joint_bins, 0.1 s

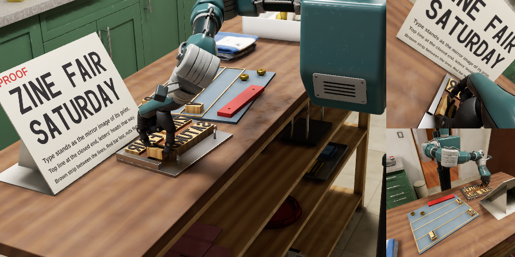R joints 91 -4 -102 108 55 -96 119, 408 181 52, 0 0 -100, 100 -9 0, 23, tips 16 21 124, 15 73 125, 7 45 63, -10 43 56, -22 42 51. Torso joints 670. Base. Camera -291 1236 664, 45 -79 -41, -88 -48 -5

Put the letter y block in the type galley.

125 129 130 128 126 126 127 20 128 128 128 128 128 128 128 128 128 128 128 128 128 128 128 128 128 128 128
